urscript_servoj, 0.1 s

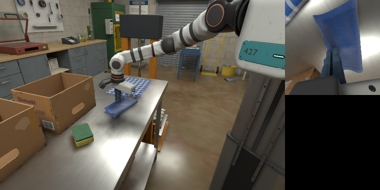R joints -2 63 57 -117 71 -59, 323 -524 41, 0 -10 -100, -50 86 -9, 3. Torso joints 936. Camera 546 193 429, -42 -80 -44, -89 45 3
servoj([-0.0324, 1.1075, 0.9959, -2.0437, 1.2467, -1.0271])
rq_move(248)
set_torso([0.936])

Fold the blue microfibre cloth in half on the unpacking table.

servoj([-0.0119, 1.0838, 0.9723, -2.0761, 1.2309, -1.0519])
rq_move(255)
